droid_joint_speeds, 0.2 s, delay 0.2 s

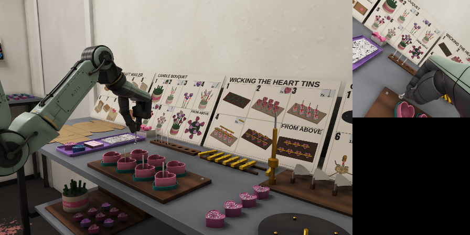R joints -6 4 129 -4 -92 5, 558 57 113, 7 0 -100, 100 0 7, 0, tips 19 47 149, 22 64 150, 8 54 78, -14 51 69. Torso joints 670. Base. Camera -26 -736 329, 68 71 -19, 72 -70 0

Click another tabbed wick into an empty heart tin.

[-0.05, -0.35, 0.37, -0.03, -0.02, 0.04, 1.00, 0.000, 0.000, 0.000, 0.000, 0.000, 0.000, 0.000, 0.000, 0.000, 0.000, 0.000, 0.000, 0.000, 0.000, 0.000, 0.00]
